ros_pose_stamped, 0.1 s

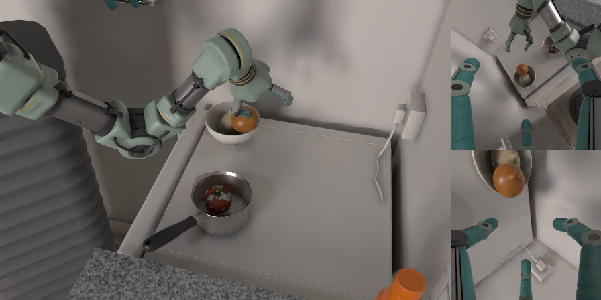R 583 -246 153, 58 28 -77, 80 -2 60, 92, tips 0 -54 146, 46 27 146, -47 27 147. L 397 4 352, 39 -66 -65, -86 -51 1, 142, tips 0 82 147, 71 -41 147, -71 -41 147. Camera 103 -917 739, 36 64 -68, 87 -49 -1
right_pose: {position: {x: 0.5832, y: -0.2462, z: 0.1533}, orientation: {x: 0.641, y: 0.688, z: 0.317, w: 0.125}}
right_gripper: {position: 0.0917}
right_thumb: {thumb_x: 0.0000, thumb_y: -0.0544, thumb_z: 0.1463}
right_index: {index_x: 0.0461, index_y: 0.0268, index_z: 0.1462}
right_middle: {middle_x: -0.0467, middle_y: 0.0268, middle_z: 0.1466}
left_pose: {position: {x: 0.3975, y: 0.0037, z: 0.3517}, orientation: {x: 0.789, y: -0.448, z: 0.364, w: 0.210}}
left_gripper: {position: 0.1421}
left_thumb: {thumb_x: 0.0000, thumb_y: 0.0820, thumb_z: 0.1466}
left_index: {index_x: 0.0711, index_y: -0.0411, index_z: 0.1465}
left_middle: {middle_x: -0.0711, middle_y: -0.0410, middle_z: 0.1465}

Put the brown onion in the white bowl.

finished: true
